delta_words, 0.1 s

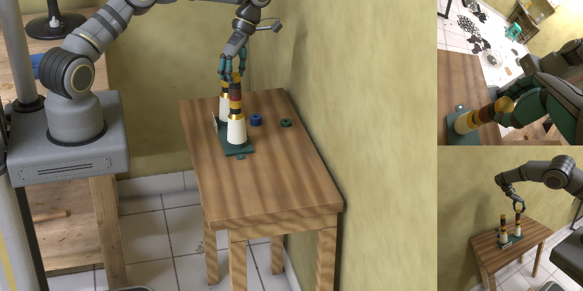R 1 903 1681, 0 100 0, -71 0 -71, 29, tips 13 18 105, 20 59 106, 5 60 106. Base. Camera 1129, -2 55 83, 100 5 0

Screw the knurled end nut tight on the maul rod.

R away 1 ccw 19 open 4t500499500i500503500m500503500 B500500500
